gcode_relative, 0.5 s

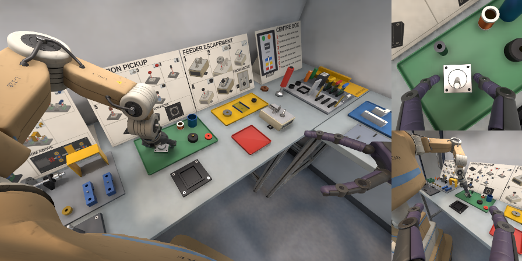R 368 -128 261, -16 95 -26, 99 15 -5, 126, tips 0 -74 146, 0 74 147. L 398 327 20, 35 15 -92, 40 -92 0, 67, tips 0 41 146, 0 -42 147. Base. Camera 91 32 549, 62 28 -73, 41 -91 0

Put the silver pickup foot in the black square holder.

T1 G91 G1 X0.4 Y-0.1 Z-0.1
T2 G91 G1 X0.5 Y-0.1 Z2.8 A0.0 B0.0 C0.0 S43.7
T2 M100 (thumb) 0.0 -12.7 -0.3
T2 M100 (index) 0.0 11.2 0.3
